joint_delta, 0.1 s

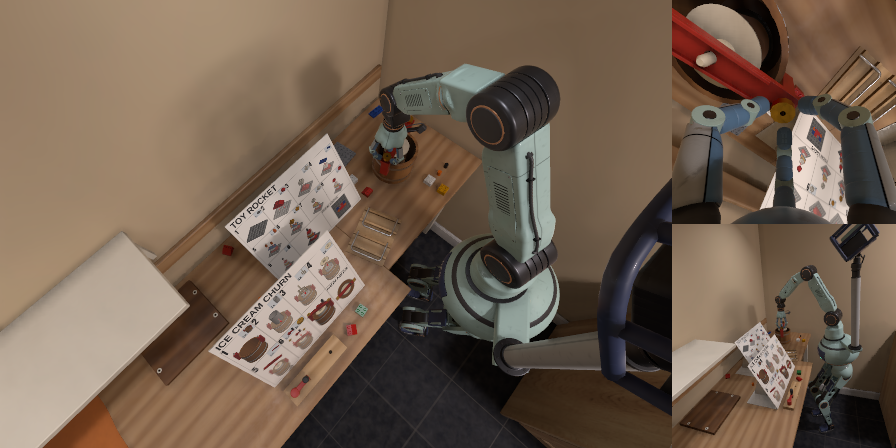R joints 43 20 110 8 45 -129, 323 -311 976, 0 0 -100, 16 99 0, 35, tips 0 -25 146, 22 12 147, -22 13 147. Torso joints 280. Base. Camera 306 299 1861, 13 -35 -93, -97 -24 -4

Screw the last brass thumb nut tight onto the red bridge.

R498500501494497237499t500501500i500500500m500500500 B500500500
